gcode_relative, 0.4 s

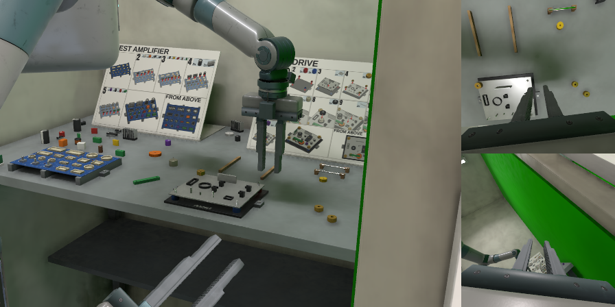R 221 -215 169, 81 36 46, 58 -43 -69, 30. L 512 301 84, -1 0 -100, 75 -66 -1, 28. Base. Camera 23 -802 512, 32 89 -31, 94 -33 1

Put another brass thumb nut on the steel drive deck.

T1 G91 G1 X0.1 Y-0.4 Z-0.1
T2 G91 G1 X53.7 Y-63.3 Z-7.4 A-0.1 B0.0 C16.1 S27.8
